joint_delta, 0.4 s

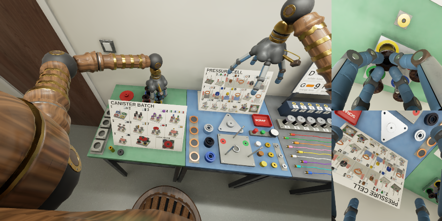R joints 35 74 -63 90 72 -116 -43, 751 -215 1236, 0 0 -100, 0 100 0, 195, tips 0 -110 179, 109 0 179, 0 109 179, -109 0 179. L joints 48 80 -107 91 79 -73 37, 708 276 953, 0 -1 -100, -98 18 0, 21, tips 0 20 179, 21 0 179, 0 -21 179, -20 0 179. Torso joints 482. Base. Camera 108 22 1716, 54 18 -82, 31 -95 0

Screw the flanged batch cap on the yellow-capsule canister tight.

R500501501500501499500500t500500500i500500500m500500500r500500500 L508467534500465463929501t500500500i500500500m500500500r500500500 T499 B500500500
